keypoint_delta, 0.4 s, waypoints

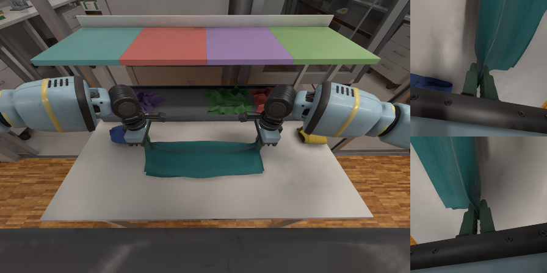R 203 461 323, 0 100 1, 0 -1 100, 7. L -219 460 322, 0 100 1, 0 1 -100, 7. Base. Head 0 52. Camera 1335, 0 78 62, 100 0 0

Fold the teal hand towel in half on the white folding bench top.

R500511518500499504500499495 L500511517499500505499500496 B500500500 E500500
